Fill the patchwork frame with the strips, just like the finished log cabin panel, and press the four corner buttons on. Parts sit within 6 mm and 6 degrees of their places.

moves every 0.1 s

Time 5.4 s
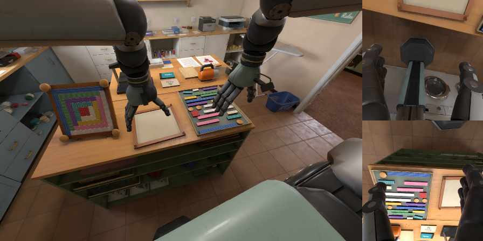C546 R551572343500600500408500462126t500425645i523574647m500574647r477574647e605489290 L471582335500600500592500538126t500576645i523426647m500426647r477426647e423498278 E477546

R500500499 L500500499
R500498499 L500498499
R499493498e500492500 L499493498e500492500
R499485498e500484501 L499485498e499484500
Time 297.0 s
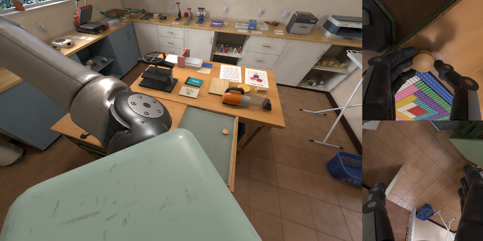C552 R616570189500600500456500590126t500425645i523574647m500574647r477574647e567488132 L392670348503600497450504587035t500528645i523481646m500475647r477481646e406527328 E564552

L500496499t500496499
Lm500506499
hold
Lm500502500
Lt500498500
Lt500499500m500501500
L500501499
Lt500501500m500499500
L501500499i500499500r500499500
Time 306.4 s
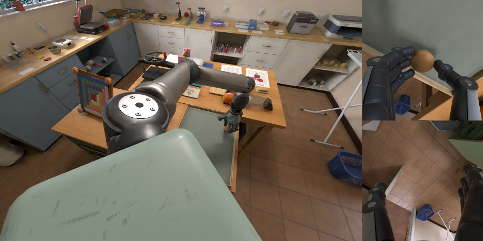C552 R616570189500600500456500590126t500425645i523574647m500574647r477574647e567488132 L576665366501600497482503598037t500528645i523479646m500473647r477479646e507569368 E564552

Lt500495499m500508498
L485498504500499500500t500493498i500501500m500509498r500501500
L461495511500498500500
L442494517500497500500
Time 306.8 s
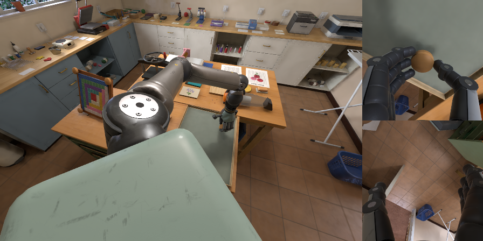C552 R616570189500600500456500590126t500425645i523574647m500574647r477574647e566488132 L568663369501600497480503598036t500527645i523480646m500473647r477480646e499568370 E564552

L434495519500496500500
L435496519500496500500
L437497520500496500500
L439498520499496500500
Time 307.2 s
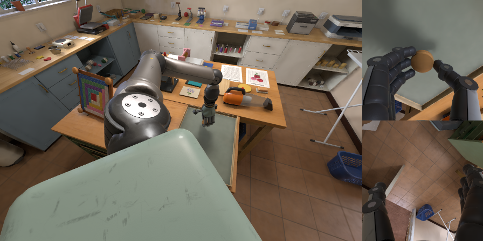C552 R616570189500600500456500590126t500425645i523574647m500574647r477574647e567488132 L538661378501600497474503596036t500527645i523480646m500473647r477480646e474563373 E564552

L438498519499496500500
L436497519500497500500
L433496521500497500500
L434495521500496500500
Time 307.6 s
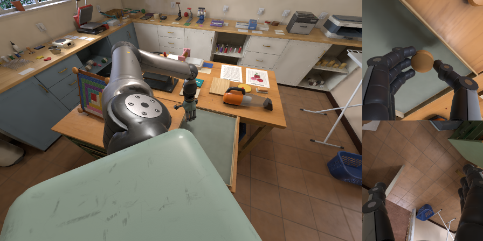C552 R616570189500600500456500590126t500425645i523574647m500574647r477574647e567488132 L510660388501600497469503595036t500527645i523480646m500473647r477480646e451554370 E564552

L437494518500496500500
L439495517500496500500
L440498517500496500500e470484483
L439499517500496500500t500495499e474487483
